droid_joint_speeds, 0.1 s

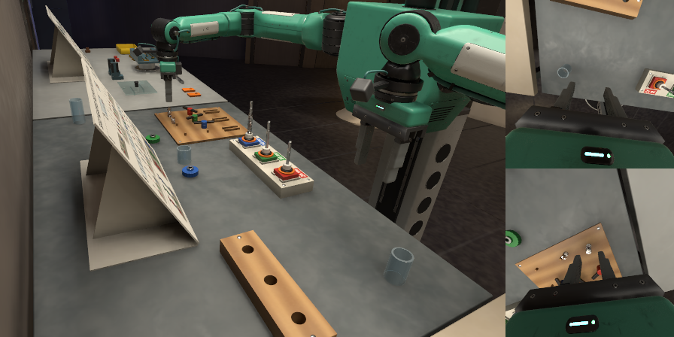R joints 83 73 -85 96 -92 88 -142, 558 -498 73, 0 0 -100, -26 -97 0, 33. L joints 94 67 -79 128 -80 100 -118, 435 298 184, 0 0 -100, 0 -100 0, 57. Torso joints 579. Base. Camera 888 658 453, -45 -76 -48, -88 47 7

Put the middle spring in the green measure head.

[-0.05, -0.01, -0.02, -0.01, -0.02, -0.06, 0.00, 0.70, 0.00, 0.00, 0.00, 0.00, 0.00, 0.00, 0.00, 0.48, -0.001, 0.000, 0.000, 0.00]
